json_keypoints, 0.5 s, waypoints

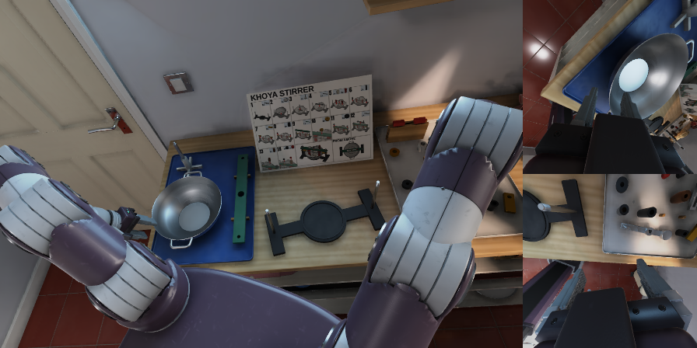R 515 -300 196, 0 0 -100, 60 -80 0, 94. L 243 487 117, 36 -19 -91, 80 -43 41, 44. Base. Camera 29 -152 937, 49 34 -80, 35 -92 -18
{"right": {"points": [514.4, -299.7, 316.4, 480.5, -254.6, 196.1, 548.8, -345.9, 196.7]}, "left": {"points": [199.0, 509.8, 226.4, 268.1, 472.7, 130.2, 216.9, 500.3, 103.9]}, "base": [0.0, 0.0, 0.000]}

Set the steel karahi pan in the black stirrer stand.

{"right": {"points": [514.6, -299.9, 316.3, 480.6, -254.6, 196.2, 548.9, -345.9, 196.5]}, "left": {"points": [221.7, 496.2, 200.0, 274.0, 467.9, 93.3, 235.8, 488.6, 78.9]}, "base": [0.0, 0.1, 0.000]}
